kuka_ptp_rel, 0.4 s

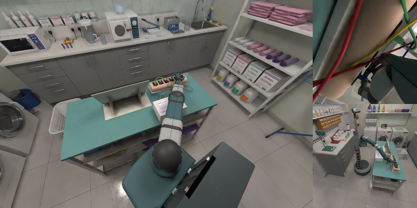R joints 57 90 36 -35 -79, 512 -754 103, -6 -99 -14, 99 -8 14, 0, tips 16 35 106, 19 55 108, 7 45 63. Torso joints 668. Base. Head -44 50. Camera -5 120 815, 46 -44 -77, -69 -72 0

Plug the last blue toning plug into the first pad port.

PTP_REL {A1 0.03, A2 -0.48, A3 0.87, A4 -0.41, A5 0.02}
GRIP(4.2)
SET_thumb({thumb_x -4.8, thumb_y -19.0, thumb_z 9.1})
SET_index({index_x -3.0, index_y 16.5, index_z 8.6})
